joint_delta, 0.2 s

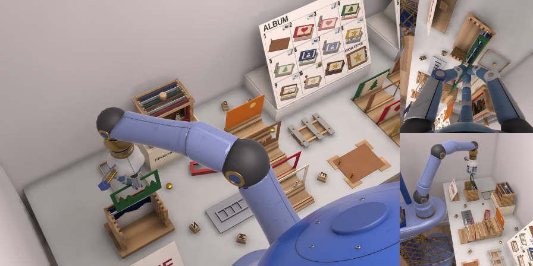R joints -12 26 12 82 -7 76 32, 517 158 261, -5 -5 -100, 99 -13 -4, 0, tips 0 -8 147, 5 4 146, -6 4 146. Torso joints 530. Base. Camera -142 461 1424, 47 -37 -80, -63 -78 0

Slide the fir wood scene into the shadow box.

R489523500491497482512503t500514492i485490490m515491489
